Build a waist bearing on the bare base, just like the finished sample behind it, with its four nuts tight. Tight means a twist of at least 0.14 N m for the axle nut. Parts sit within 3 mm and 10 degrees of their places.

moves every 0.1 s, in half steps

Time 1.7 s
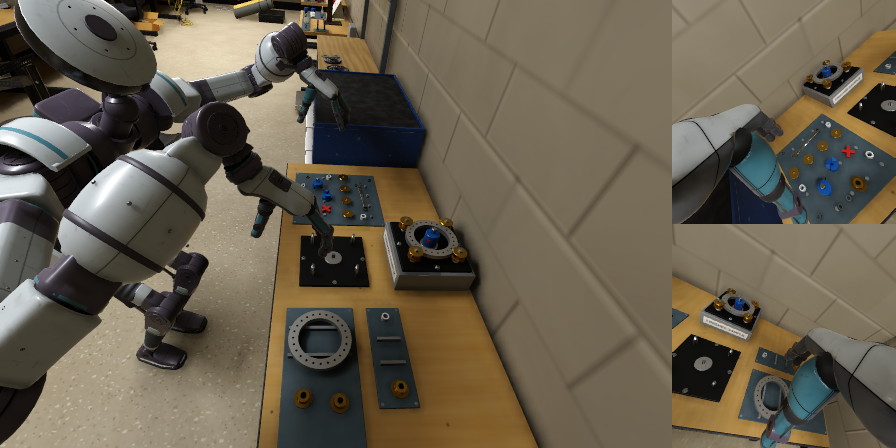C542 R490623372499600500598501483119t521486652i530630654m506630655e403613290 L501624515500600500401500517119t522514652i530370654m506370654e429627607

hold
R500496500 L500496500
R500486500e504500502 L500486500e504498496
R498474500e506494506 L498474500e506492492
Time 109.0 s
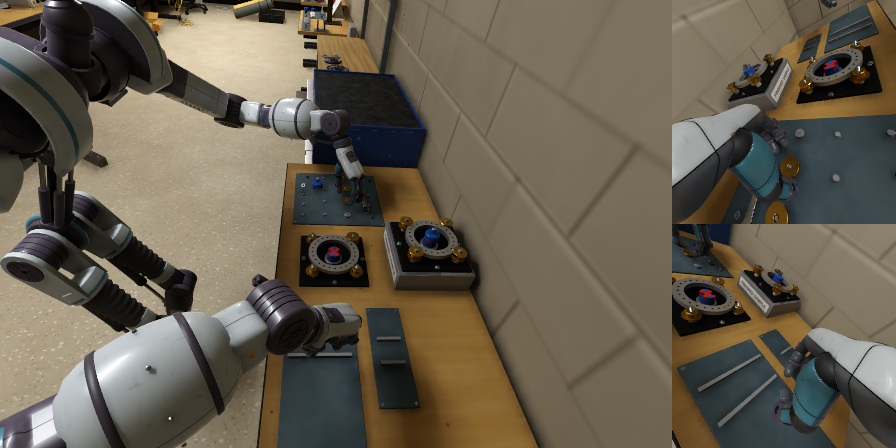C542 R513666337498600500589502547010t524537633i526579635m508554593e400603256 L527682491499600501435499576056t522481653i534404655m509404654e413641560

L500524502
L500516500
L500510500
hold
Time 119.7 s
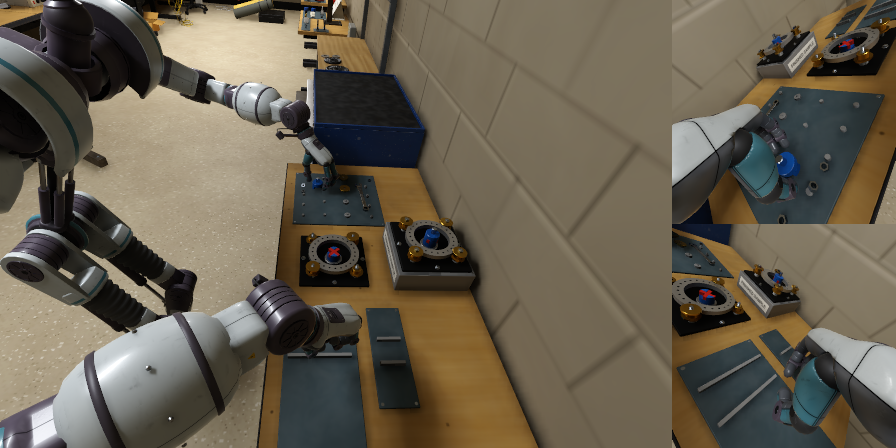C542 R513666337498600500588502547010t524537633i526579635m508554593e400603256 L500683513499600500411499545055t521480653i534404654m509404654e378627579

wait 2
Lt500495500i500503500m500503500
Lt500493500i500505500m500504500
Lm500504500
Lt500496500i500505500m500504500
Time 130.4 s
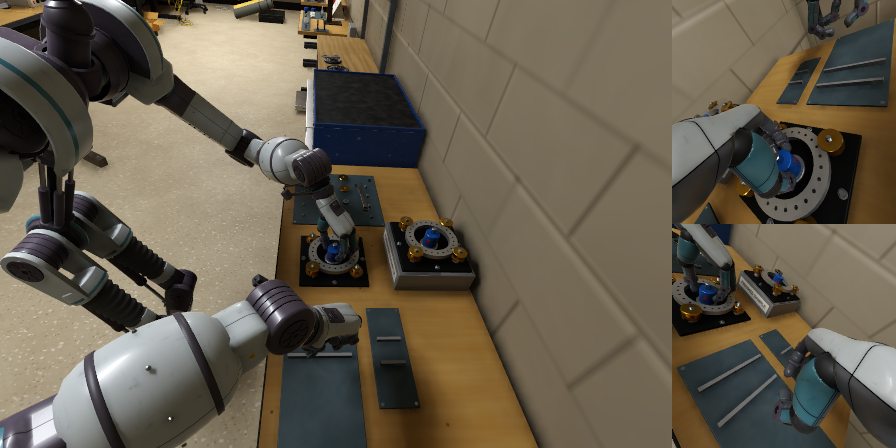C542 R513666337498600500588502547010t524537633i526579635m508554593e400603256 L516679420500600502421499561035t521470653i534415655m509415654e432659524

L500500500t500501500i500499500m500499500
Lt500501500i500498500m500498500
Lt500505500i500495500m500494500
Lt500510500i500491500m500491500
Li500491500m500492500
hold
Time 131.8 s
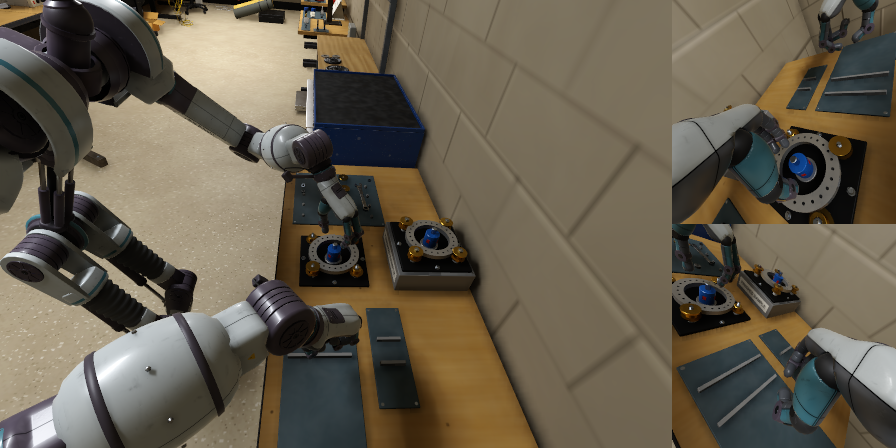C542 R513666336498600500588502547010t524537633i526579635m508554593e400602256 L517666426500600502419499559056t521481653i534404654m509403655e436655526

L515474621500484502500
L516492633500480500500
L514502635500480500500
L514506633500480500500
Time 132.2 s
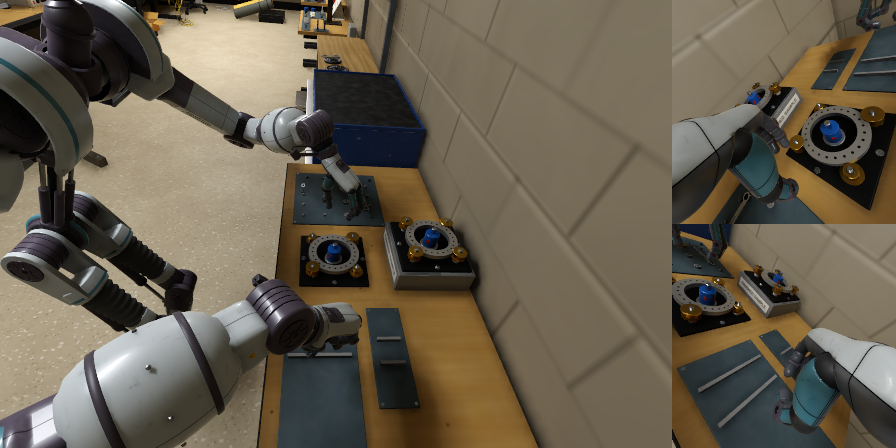C542 R513666337498600500588502547010t524537633i526579635m508554593e400602256 L520665453500600501412499548056t521481653i534404654m509403655e427651542

L516508631500482500500e443470577
L516510631500480500500e444466573
L516512633500480500500e444468565
L514516633500480500500
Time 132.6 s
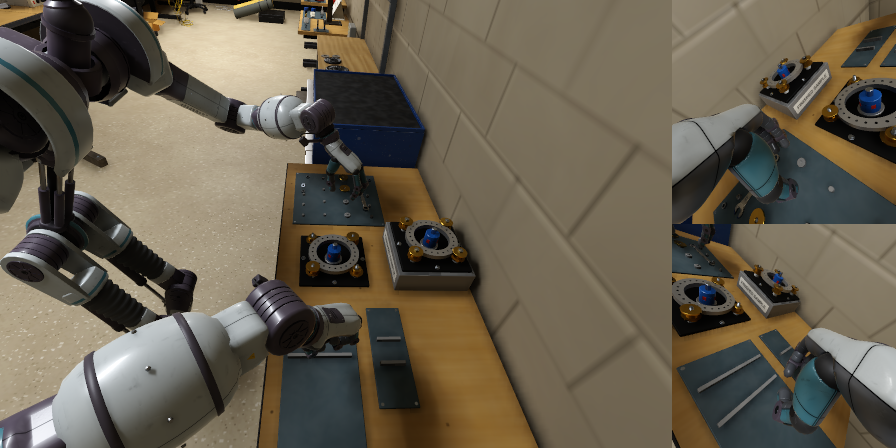C542 R513666337498600500588502547010t524537633i526579635m508554593e400602256 L523667481500600500406500535056t521481653i534404654m509403655e415645556

L514518629500482500500
L516522627500482500500
L513526611500484500500
L511532589502486500500
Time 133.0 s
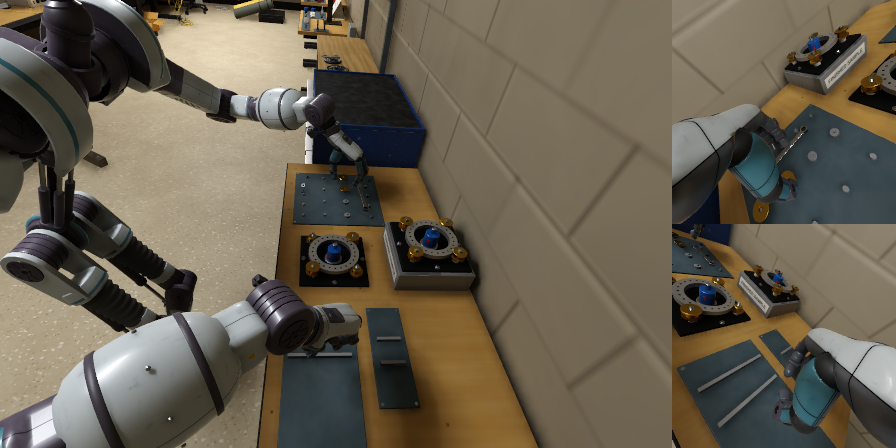C542 R513666337498600500588502547010t524537633i526579635m508554593e400602256 L526671505499600500403499523056t521481653i534404654m509404655e404639566

L507532556
L503530524502496500500
L502518504500498498500
L500508498
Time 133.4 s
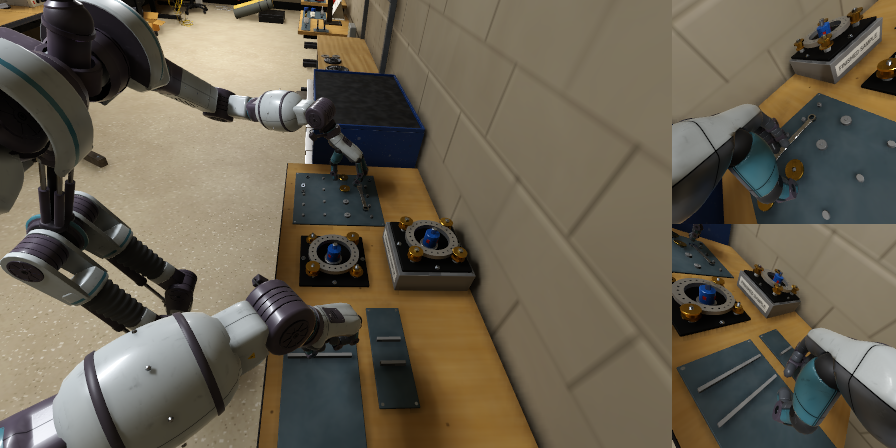C542 R513666337498600500588502547010t524537633i526579635m508554593e400603256 L526676510500600500402500521056t521481653i534404654m509403655e401639567

hold
hold
L500510500
L500522500
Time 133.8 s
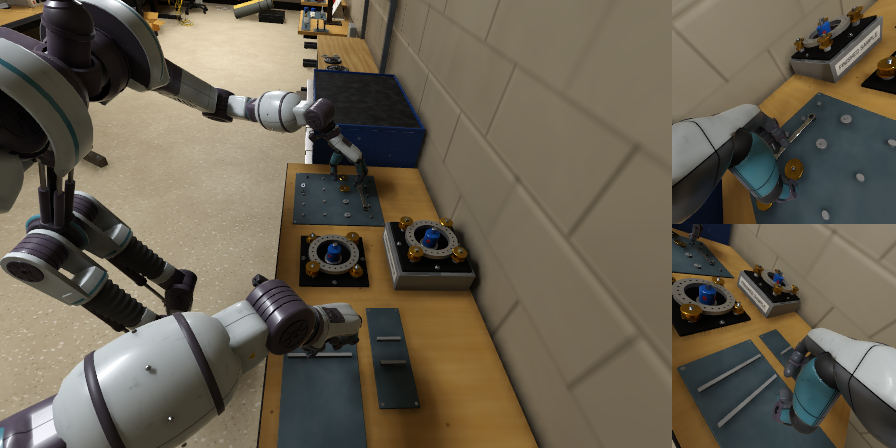C542 R513666337498600500588502547010t524537633i526579635m508554593e400603256 L526678510500600500402500521056t521481653i534404654m509404655e400639567

L500532498
L500532498
L500530500
L500524500
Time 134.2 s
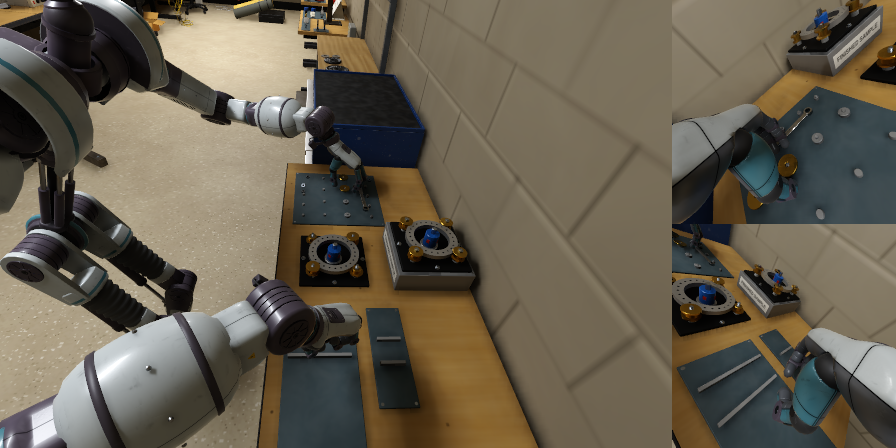C542 R513666337498600500588502547010t524537633i526579635m508554593e400603256 L526684510500600500402500521056t521481653i534404654m509404655e399641566

L500516500
L500508500
L500504500
hold
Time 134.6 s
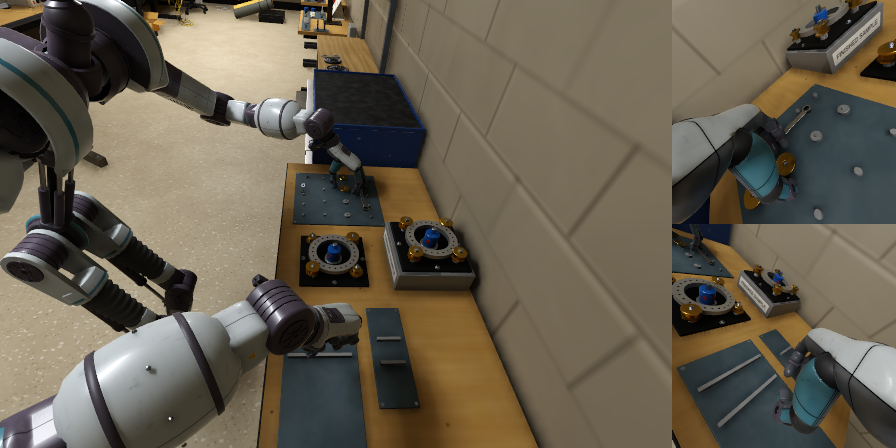C542 R513666337498600500588502547010t524537633i526579635m508554593e400603256 L526686510500600500402500521056t521481653i534404654m509404655e399642565

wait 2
Lt500496500i500503500m500504500
Lt500494500i500505500m500506500
hold
Lt500495500i500505500m500506500
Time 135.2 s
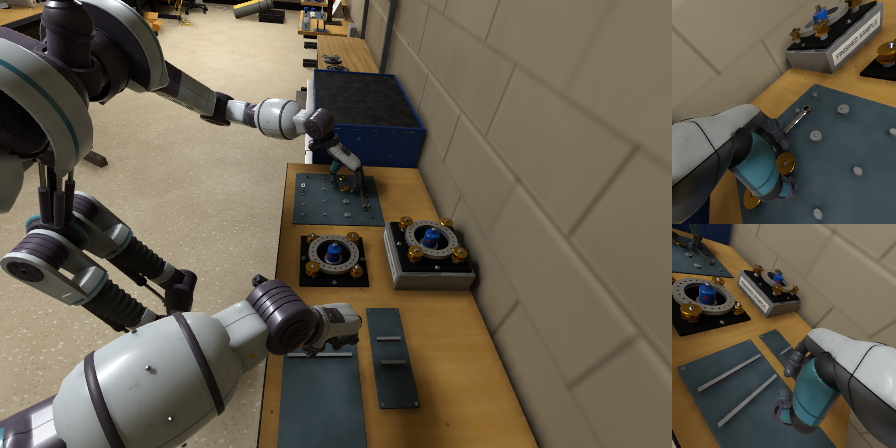C542 R513666337498600500588502547010t524537633i526579635m508554593e400603256 L526686510500600500402500521047t521476653i534408654m509409655e399642565

Lt500496500i500505500m500506500
Lt500496500m500506500
Lt500495500i500504500m500506500
Lt500495500i500504500m500506500
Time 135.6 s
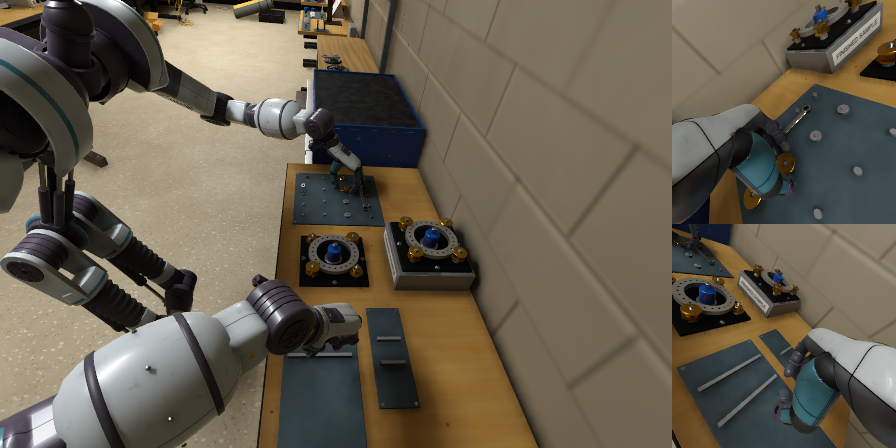C542 R513666337498600500588502547010t524537633i526579635m508554593e400603256 L526686510500600500402500521038t521472654i534413654m509416655e399642565

Lt500495500i500504500m500506500
Lt500500499i500504500m500501499
Li500505500m500500499
Lt500496499i499500500m500503499
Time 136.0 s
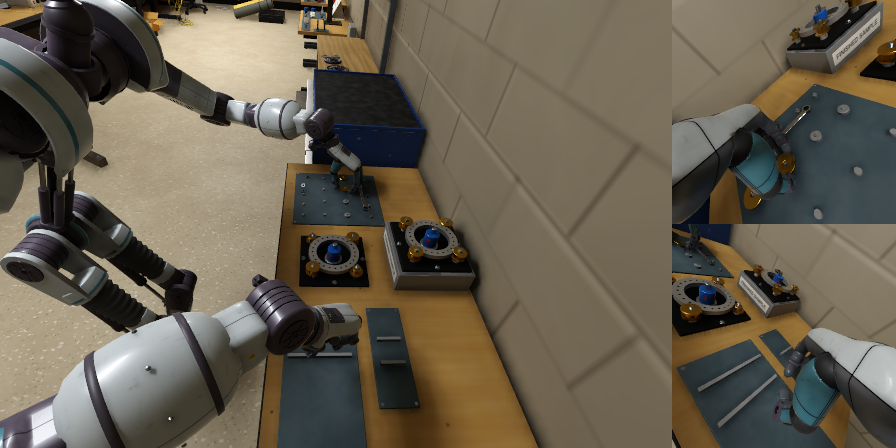C542 R513666337498600500588502547010t524537633i526579635m508554593e400603256 L526686510500600500402500521034t521472653i534417655m509417655e399642565

Lt501490499i500501500m500506499
Lt501487498i499502499
L500492500t501489498i500503499
L500480500m500506498
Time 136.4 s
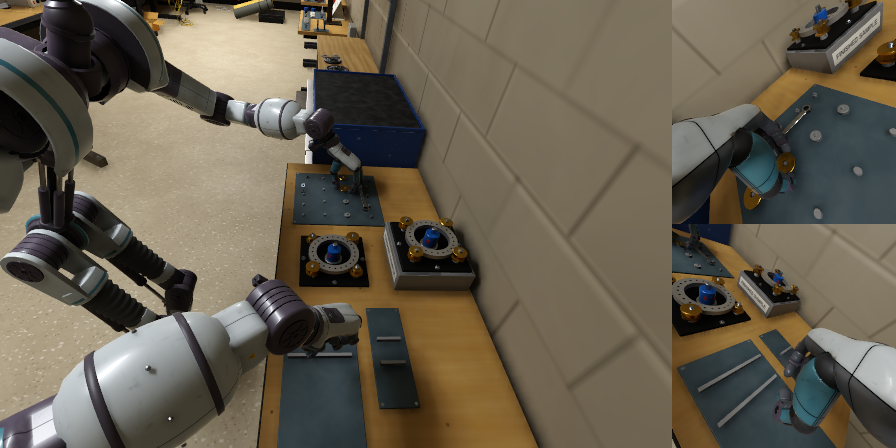C542 R513666337498600500588502547010t524537633i526579635m508554593e400603256 L526685510500600500402500521032t522470653i534417655m509418655e399642565

L501462486500496500500i500504499
L502448460500492500500
L505448424500484500500t500489498m500507497
L506458392502476500500t500488498i499505499m499508497
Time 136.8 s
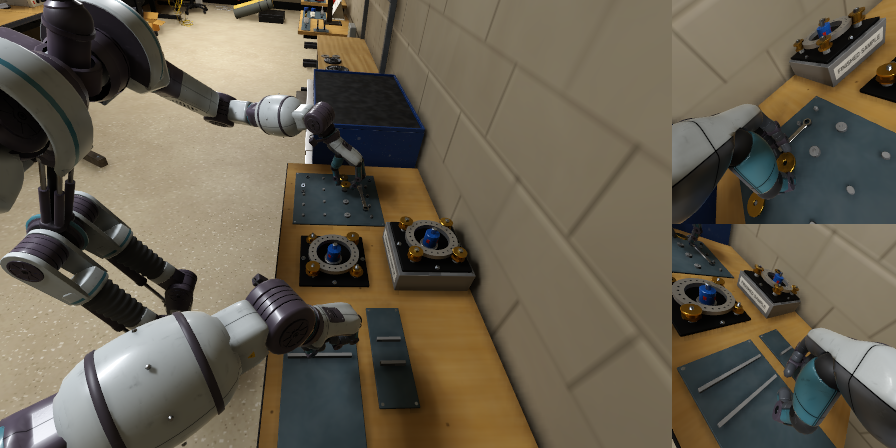C542 R513666337498600500588502547010t524537633i526579635m508554593e400603256 L527676503500600500401500515032t522470653i534417654m509418655e403643563

L508472370502470502500t501487498
L510476362500470500500
L510478362500470500500
L508482362502468500500e581542385
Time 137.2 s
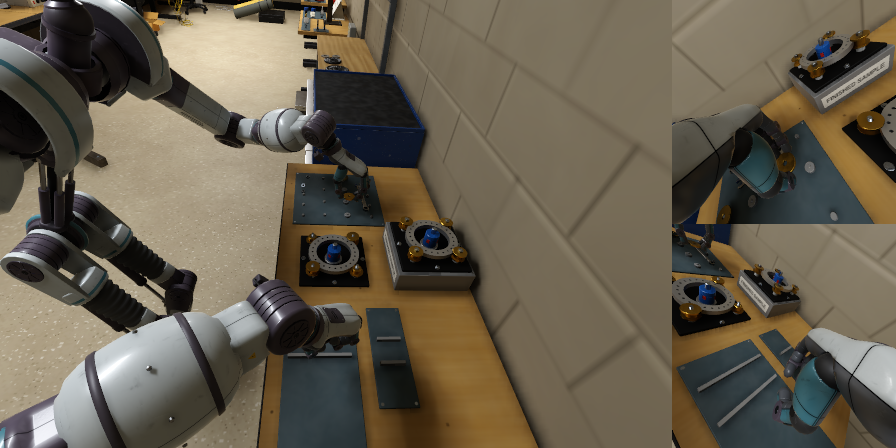C542 R513666337498600500588502547010t524537633i526579635m508554593e400603256 L529671476500600500400500494031t522470653i534417655m509418655e418655543

L508484362502468500500e581534379
L508486360502470500500e578528370
L508488360502470500500e572524364
L508490360502468500500e566516360
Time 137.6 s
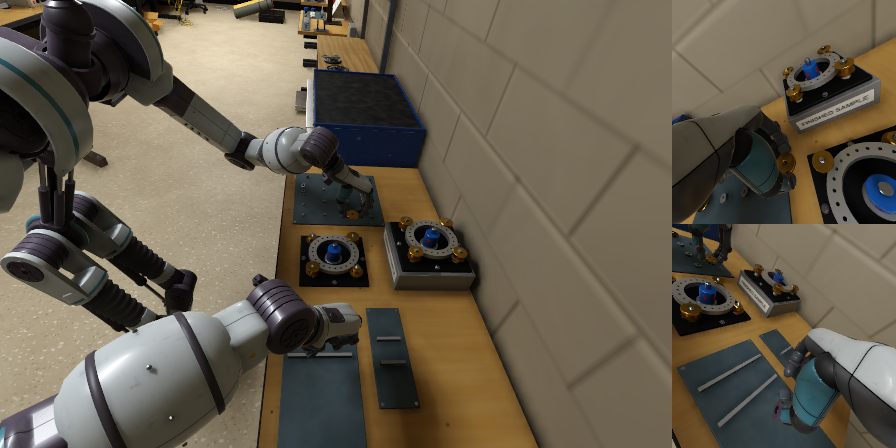C542 R513666337498600500588502547010t524537633i526579635m508554593e400603256 L530668448500600500404500472031t522470654i534417655m509418655e434661518

L506496360500468500500e559510357
L508500360500468500500e553502357
L508504364502470500500e544496362
R500500500 L507506374502474500500e534492372
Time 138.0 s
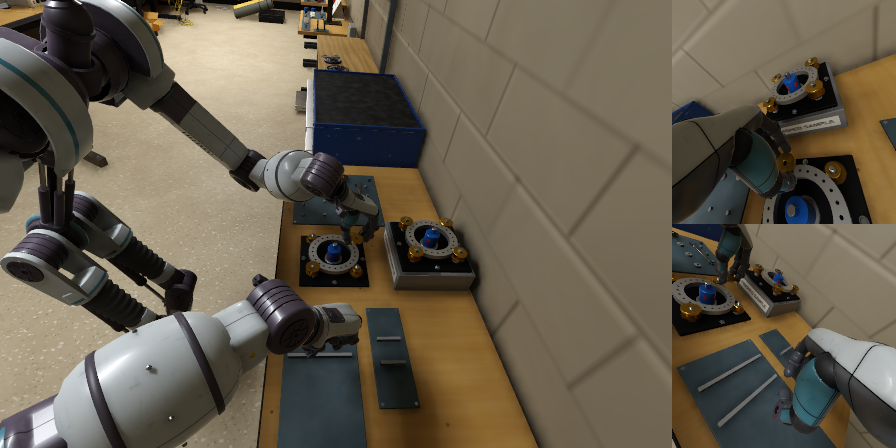C542 R513666337498600500588502547010t524537633i526579635m508554593e400603256 L532668420500600500413500451031t522470654i534417655m509418655e445662489

L504514402500480498500e518494401
L502522440500486498500t500487497
L502528474
L500526492500498500500
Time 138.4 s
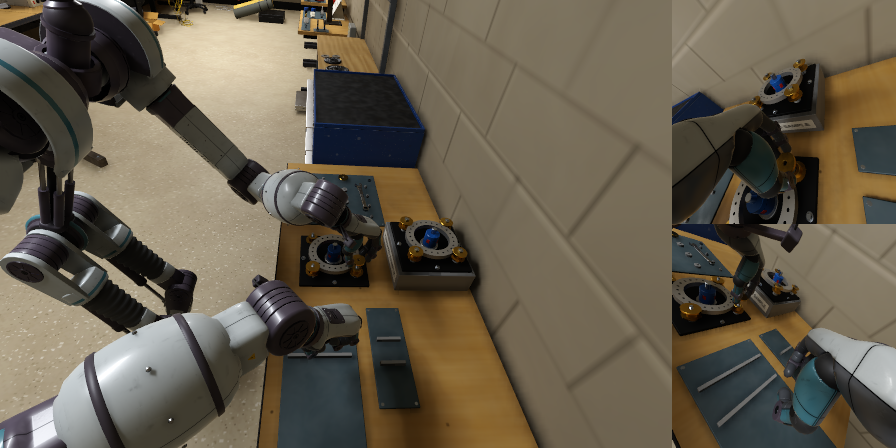C542 R513666337498600500588502547010t524537633i526579635m508554593e400603256 L533672406500600501419500442031t522470653i534417655m509418655e446662474

L500516500
L500506500
hold
L500500500
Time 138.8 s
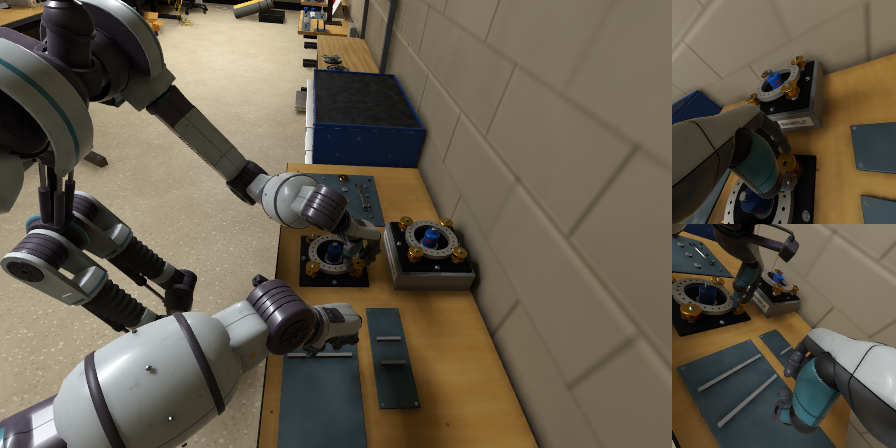C542 R513666337498600500588502547010t524537633i526579635m508554593e400603256 L533674405500600501419500442031t522470653i534417655m509418655e446662474

hold
hold
L500502502502500500500
L500504502
L500506502
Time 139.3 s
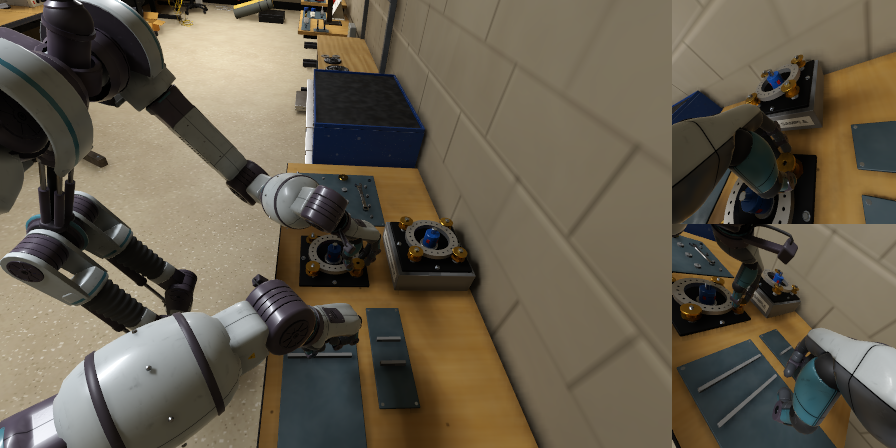C542 R513666337498600500588502547010t524537633i526579635m508554593e400603256 L533675406500600501419501442031t522470653i534417655m509418655e446662474

L500508500
L500512500
L500512500
L502512500
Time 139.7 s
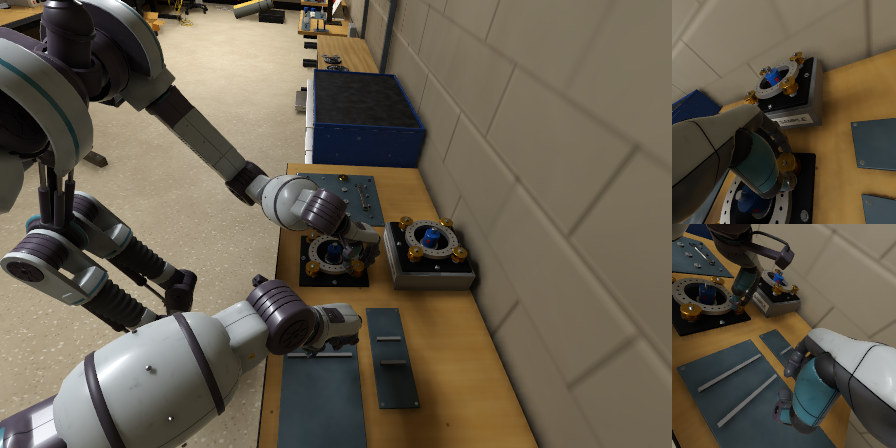C542 R513666337498600500588502547010t524537633i526579635m508554593e400603256 L533677406500600502419501441031t522470653i534417655m509418655e445663474

L502510500
L500510500
hold
hold
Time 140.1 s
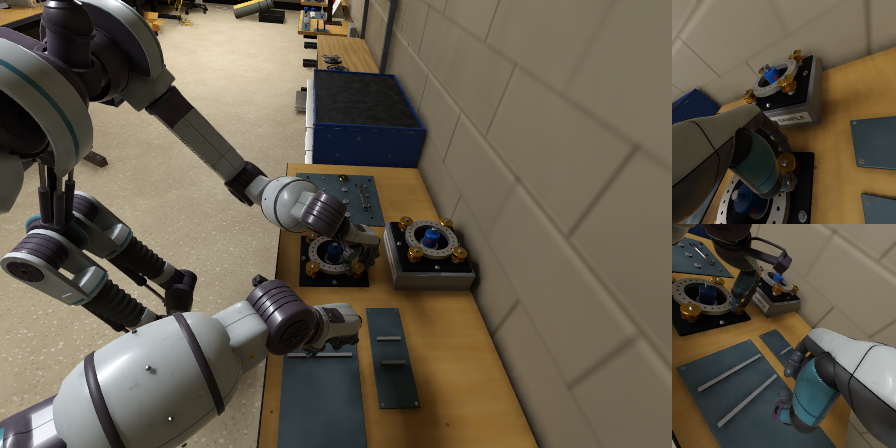C542 R513666337498600500588502547010t524537633i526579635m508554593e400603256 L533678406500600501419501442031t521470653i534417655m509418655e444664474

Lt499488497i499506498
hold
hold
Lt500493499i500502500m500504499
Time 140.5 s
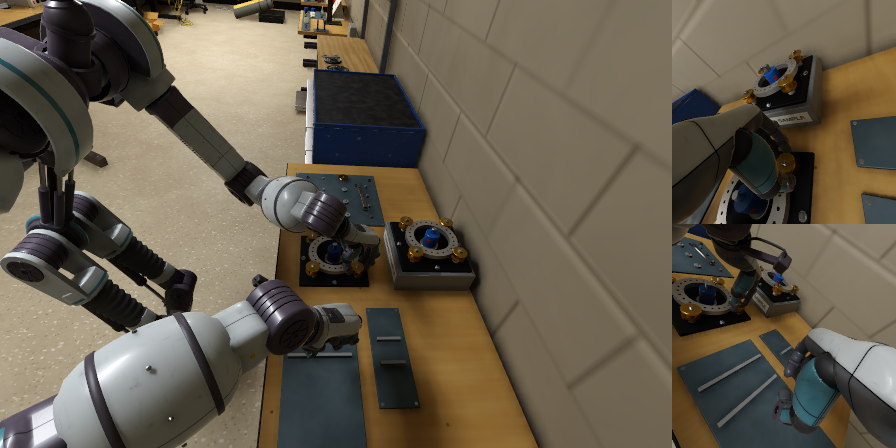C542 R513666337498600500588502547010t524537633i526579635m508554593e400603256 L533678406500600501419501442031t520470653i533418654m509418655e444664474

Lt501500500i500499500m500500501
Lm500499500
Lt501500500i500499500
Lt501500500i500499500m500499499
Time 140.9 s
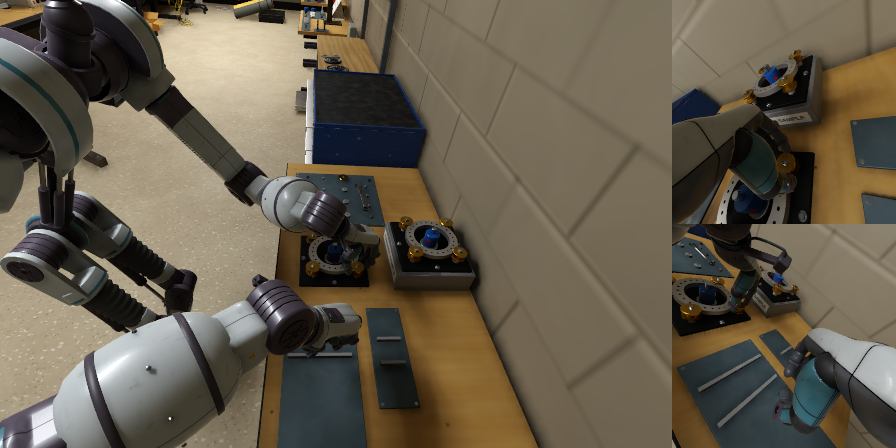C542 R513666337498600500588502547010t524537633i526579635m508554593e400603256 L533678406500600501419501442035t521472653i534416654m509417655e444664474

Lt501501500i500498500
Lt501505500i500495500m500495500
Lt500509499i500492500m500489499
Lt500509500i500490501m500488500
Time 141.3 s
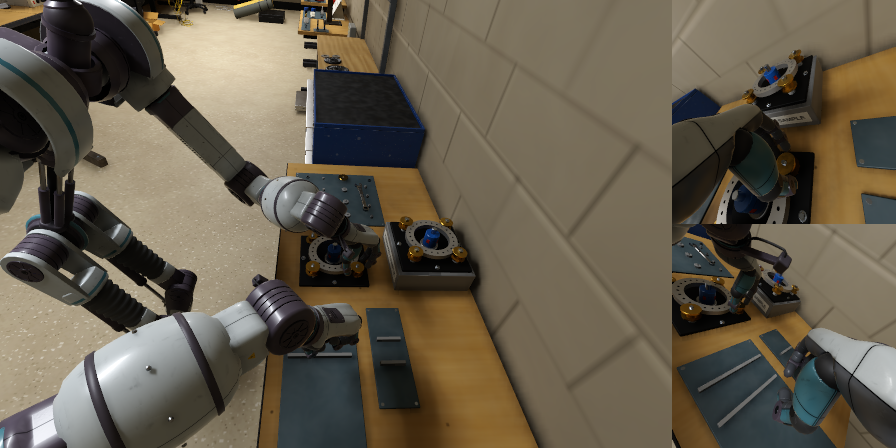C542 R513666337498600500588502547010t524537633i526579635m508554593e400603256 L533678406500600501419501442047t521478653i534410654m509409655e444664474

Lt500505500i500493500
Li500496500
hold
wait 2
L500494500
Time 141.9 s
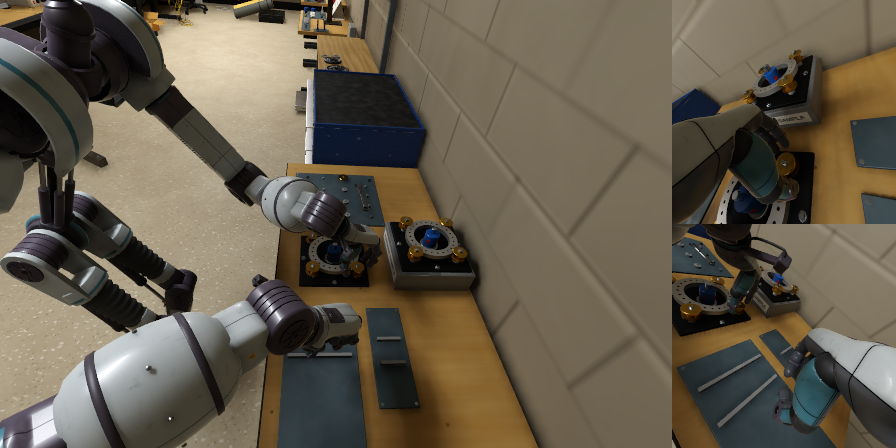C542 R513666337498600500588502547010t524537633i526579635m508554593e400603256 L533678406500600501419501442056t521481653i534404654m509404655e444664474

L500482500
L499468516500502500500
L497456546500506500500e510490541
L495458584500508502500t500499500e502494574
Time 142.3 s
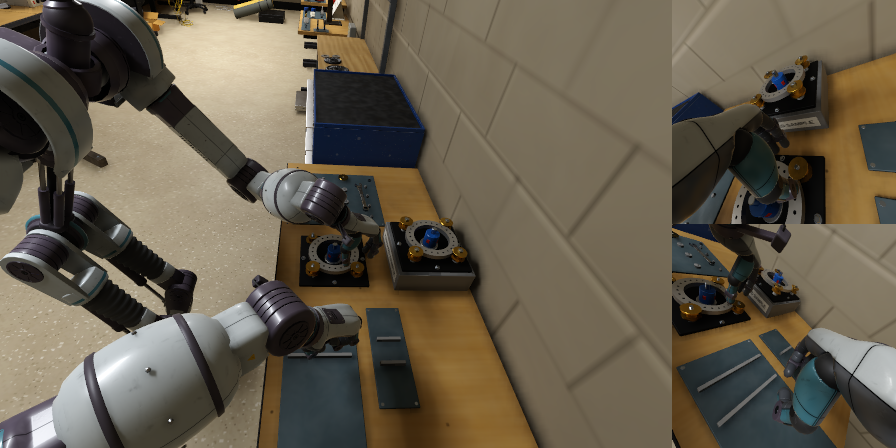C542 R513666336498600500588502547010t524537633i526579635m508554593e400603256 L532671412500600502417501444056t521481653i534404654m509404655e445663478

L493464612500510502500e490498598
L492478628500512502500e475504611
L494486632500514500500e465502616
L492496634500514500500e457500618
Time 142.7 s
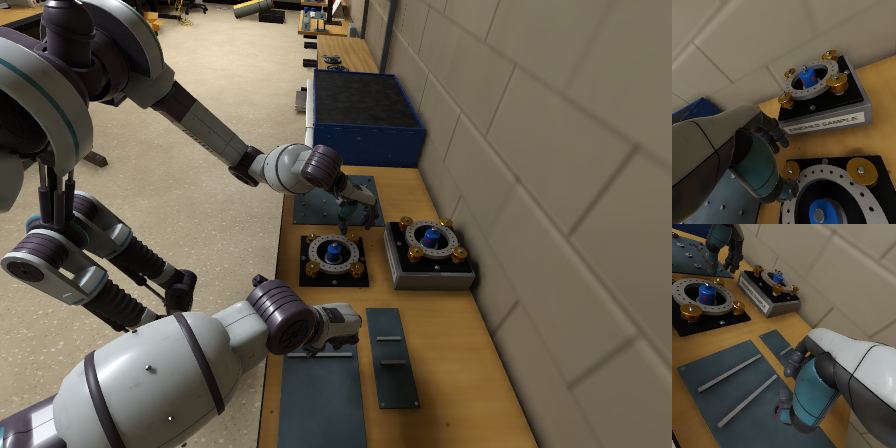C542 R513666337498600500588502547010t524537633i526579635m508554593e400602256 L531667437500600501413501451056t521480653i534404654m509404655e441662499

L492498634500514500500e453496615
L492500634500514502500e449492613
L492500632500512502500e443486611
L492502632500512500500e439480609
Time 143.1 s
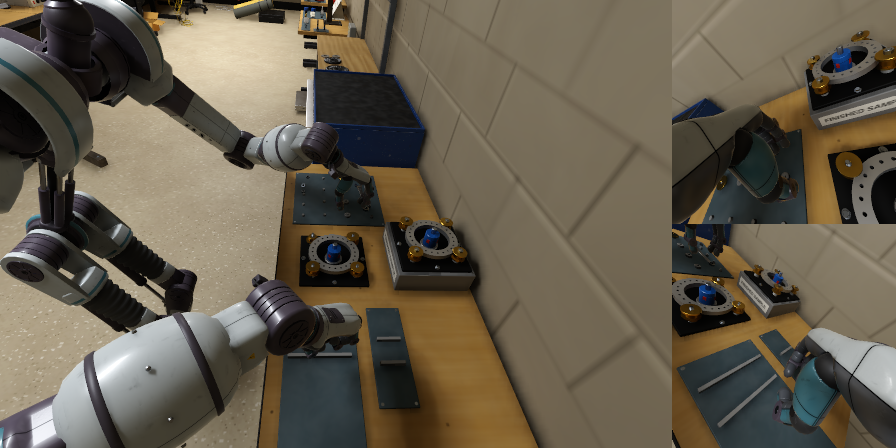C542 R513666337498600500588502547010t524537633i526579635m508554593e400602256 L529667465500600501408500460055t521480653i534404654m509404655e430661523

L492502632498514500500e434476606
L492504632498514500500e432472602
L494504634500512500500e430466598
L492508632500512500500e428462594
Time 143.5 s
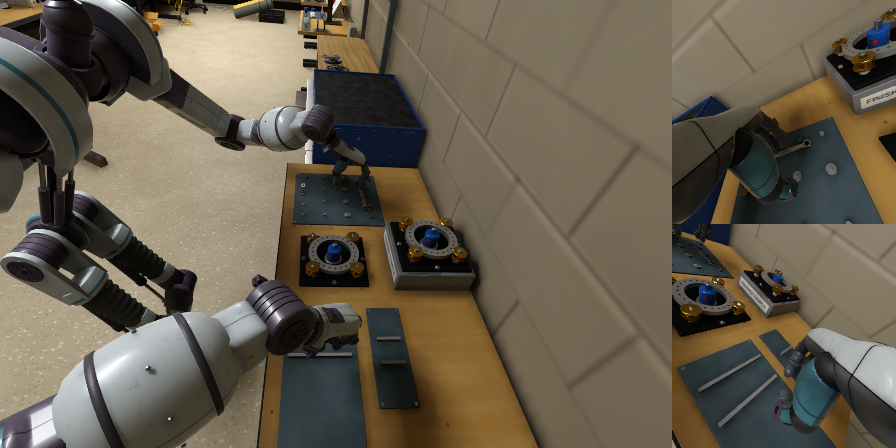C542 R513666337498600500588502547010t524537633i526579635m508554593e400602256 L528668492499600501405500469055t521480653i534404654m509404655e417655544

L492510632500512500500
L492512632498514500500
L492514630498514500500
L493518614498510500500
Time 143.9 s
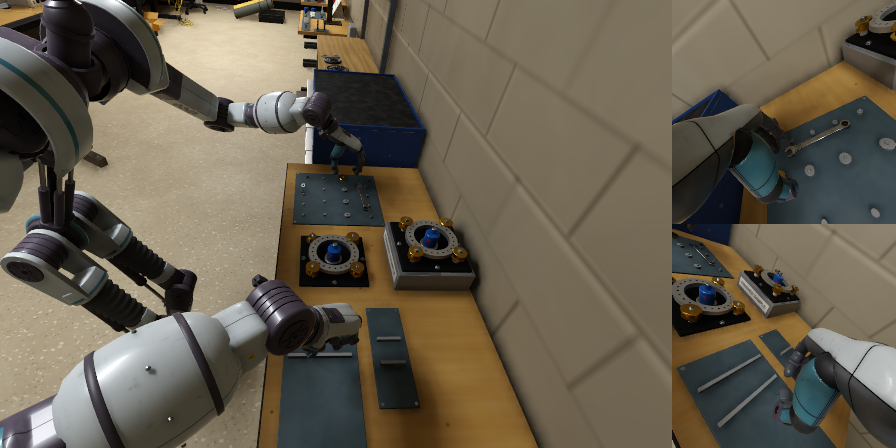C542 R513666337498600500588502547010t524537633i526579635m508554593e400602256 L526671519499600501402499479055t521480653i534404654m509404655e402646561

L495524588500508498500
L497526556
L499526524500502500500
L502518506
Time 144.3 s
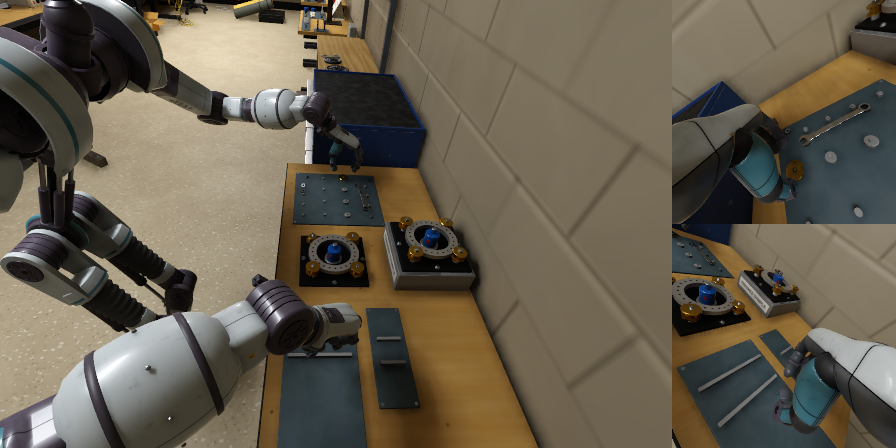C542 R513666337498600500589502547010t524537633i526579635m508554593e400603256 L525676529499600500402499482056t521480653i534404654m509404655e395642566

L500510500
hold
hold
hold
L500510498
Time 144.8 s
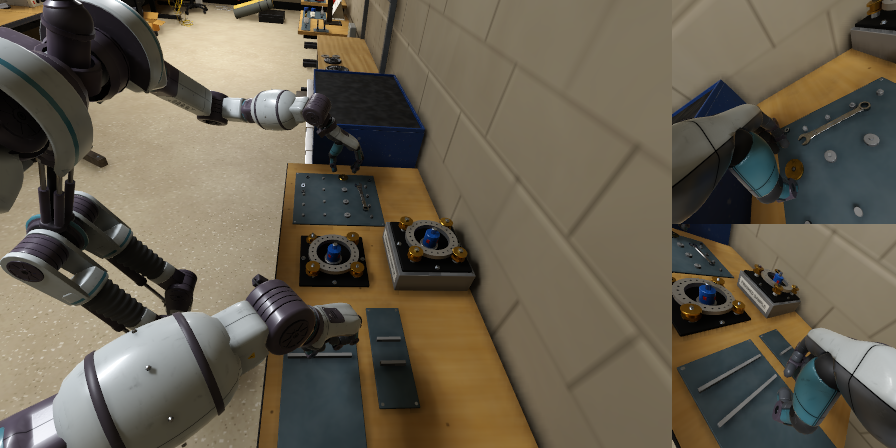C542 R513666337498600500588502547010t524537633i526579635m508554593e400603256 L525676529499600500402500482056t521480653i534404654m509404655e394643566

L500522498
L500532498
L500532500500500498500
L500530500
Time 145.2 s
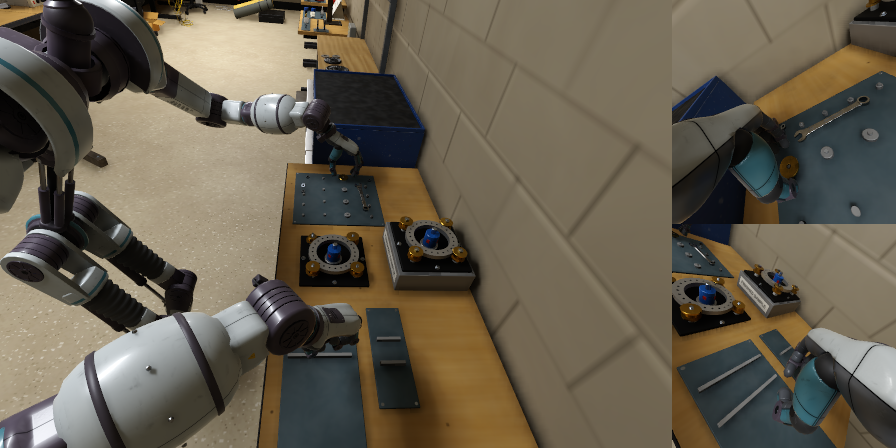C542 R513666337498600500588502547010t524537633i526579635m508554593e400603256 L525682529500600500402500482056t521480653i534404654m509404655e393645565

L500524502
L500516500e498498502
L500508500e500496504
L500502500
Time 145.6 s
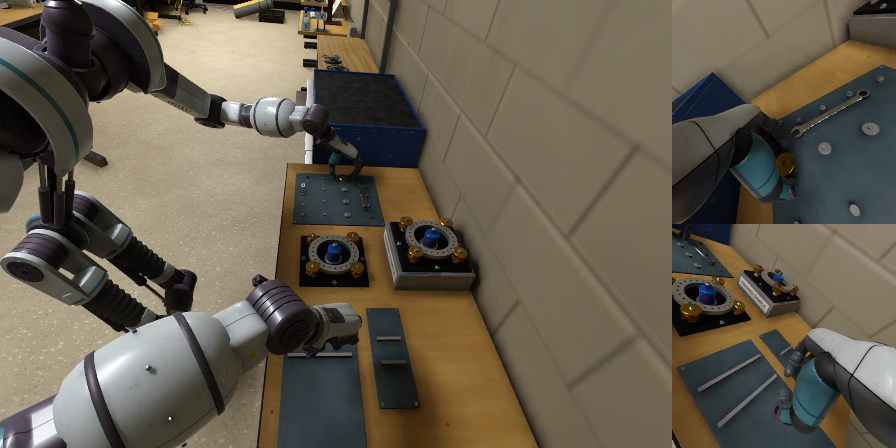C542 R513666337498600500588502547010t524537633i526579635m508554593e400603256 L525685529500600501402500482056t521480653i534404654m509404655e392645565

hold
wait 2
Lt500498500i500502500m500503499
Lt500495500i500505500m500506499
hold
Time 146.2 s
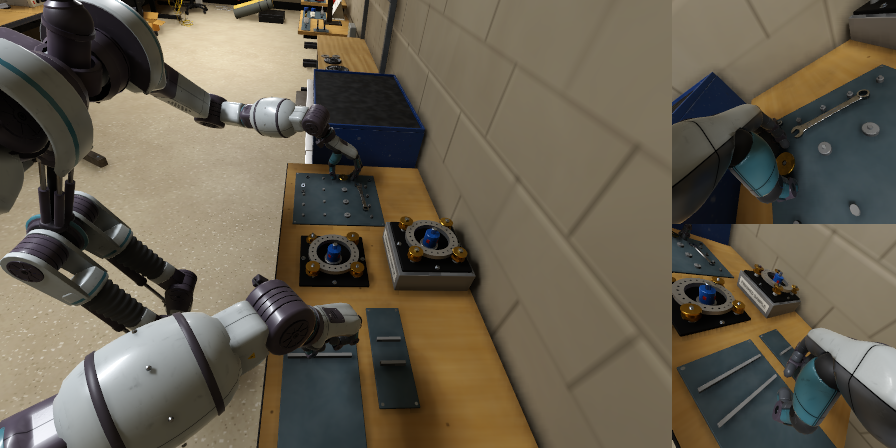C542 R513666337498600500588502547010t524537633i526579635m508554593e400603256 L525686529500600500402500482052t521478653i534406655m509406654e392645565

Lt500495500i500505500m501505500
Lt500496500i500505500m501504500
Lt500496500i500505500m500504500
Lt500496500i500505500m500504500
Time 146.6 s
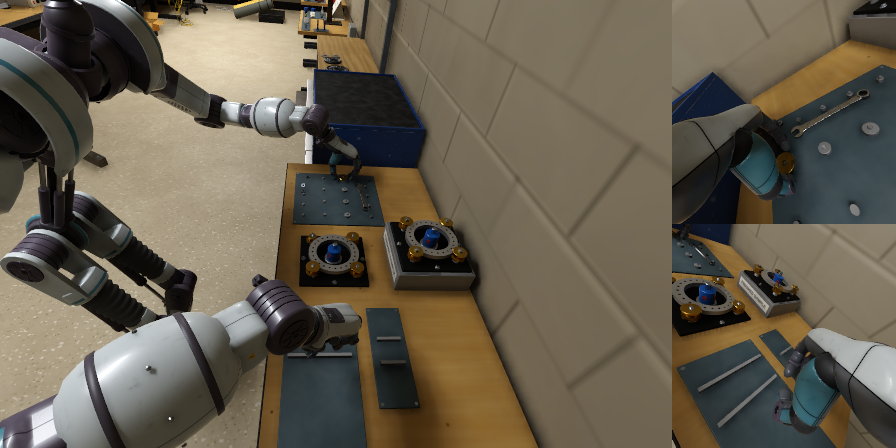C542 R513666337498600500588502547010t524537633i526579635m508554593e400603256 L525685529500600500402500482040t522473653i534413654m509412654e392645565

Lt500496500i500505500m500504500
Lt500496500i500505500m500504500
Lt500495500i500505500m500504500
Lt499500500i500499500m500501500
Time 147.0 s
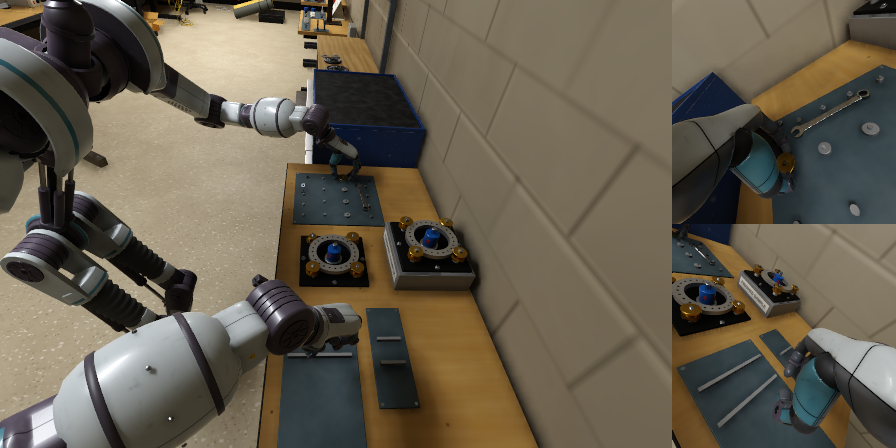C542 R513666337498600500588502547010t524537633i526579635m508554593e400603256 L525685529500600500402500482033t522471654i534417655m509416654e392645565

Lt500495499i500502500
Lt501491498i499504499m500503499
Lt501487497i499506498m500505498
L500498500i499506498
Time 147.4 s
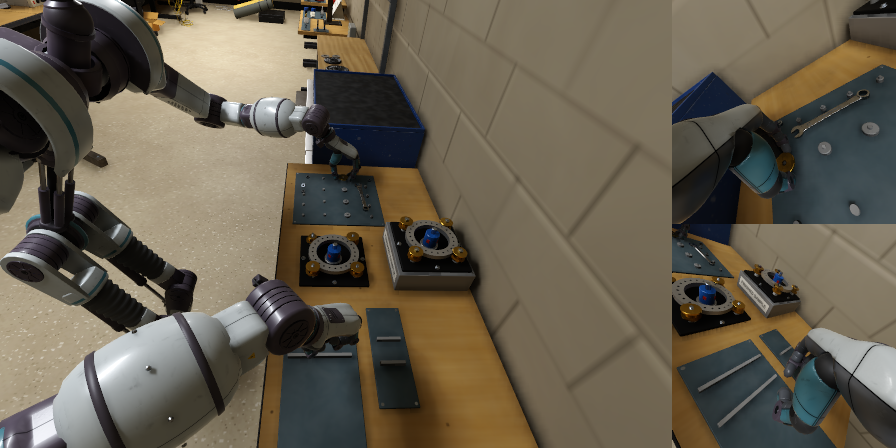C542 R513666337498600500588502547010t524537633i526579635m508554593e400603256 L525686529500600500402500482032t521469653i534417655m509416654e392645565

L500488500t501487497i499507498m499506498
L500474496
L495456480500496500500t501488498
L489446457500490500500
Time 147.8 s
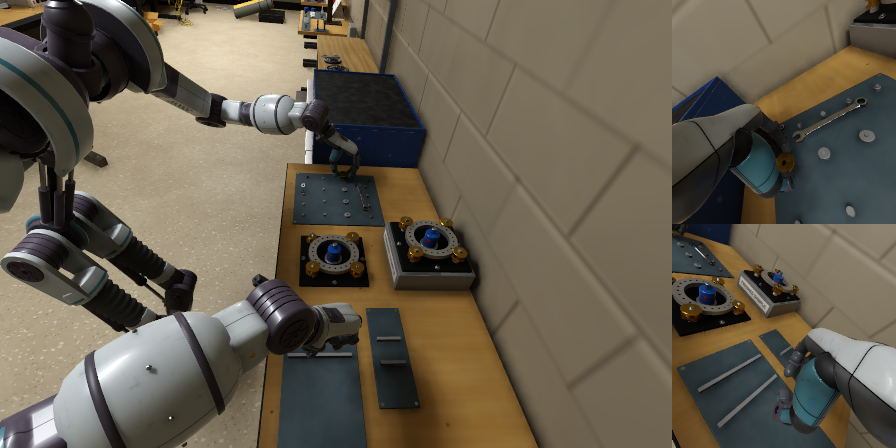C542 R513666337498600500588502547010t524537633i526579635m508554593e400603256 L524679526500600500402500480031t521469653i534417654m508416654e393644565

L479452423500482500500
L470466392500474502500
L465478374502470502500
L468480372502470502500
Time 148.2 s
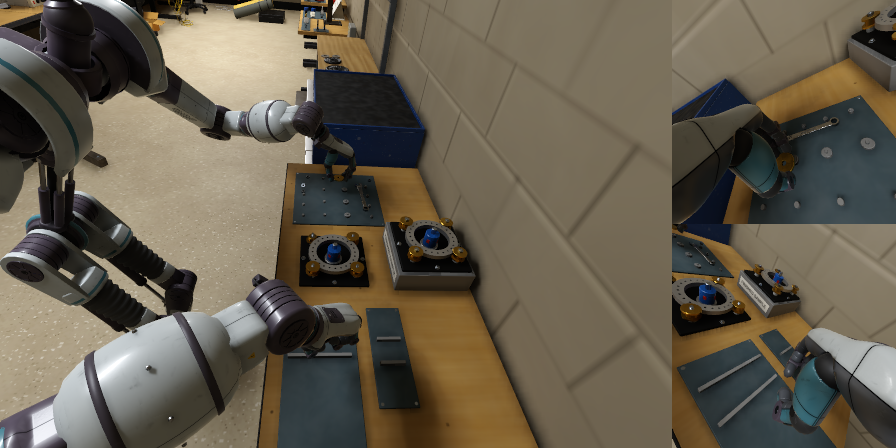C542 R513666337498600500589502547010t524537633i526579635m508554593e400603256 L518672505501600500407501462031t521469653i534417654m508417654e400652556

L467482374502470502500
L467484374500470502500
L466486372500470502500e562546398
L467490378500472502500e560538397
